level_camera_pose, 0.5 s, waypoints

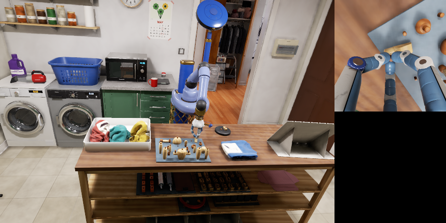R 275 816 1278, 0 100 0, -81 0 -59, 4, tips 0 -9 146, 9 5 145, -8 5 146. Base. Camera 860, 3 44 90, 100 -7 0
R569704570500600500419500441004t500500500i500500500m500500500 B500500500

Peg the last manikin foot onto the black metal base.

R569700570500600500419500441000t500506497i492495496m508496496
